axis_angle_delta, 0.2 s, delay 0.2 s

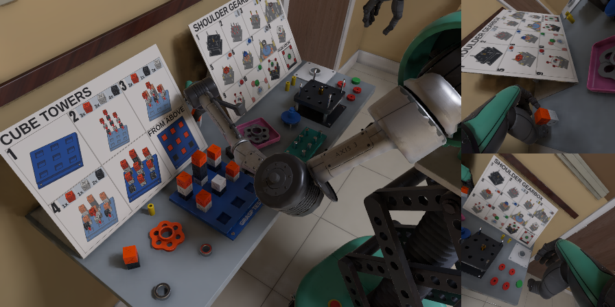R 431 -172 1034, 9 2 -100, 97 22 10, 40, tips 15 19 124, 21 74 125, 4 74 125, -12 75 122, -27 77 109. L 594 331 846, 35 15 -93, -69 71 -15, 22, tips 15 -21 124, 15 -73 126, 6 -44 74, -10 -40 66, -21 -39 59. Camera -134 738 1519, 57 -41 -71, -58 -82 1

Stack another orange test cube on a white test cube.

right position: 0.0 0.0 0.0; gripper: 4.0; thumb: 0.0 0.0 0.0; index: 0.0 0.0 0.0; middle: 0.0 0.0 0.0; ring: 0.0 0.0 0.0; little: 0.0 0.0 0.0
left position: 0.0 0.0 -0.2; rotation: 0.04 -0.07 1.00 0.5; gripper: 1.6; thumb: 0.0 -0.4 0.0; index: 0.0 0.5 0.0; middle: 0.0 0.0 0.0; ring: 0.0 0.0 0.0; little: 0.0 0.0 0.0
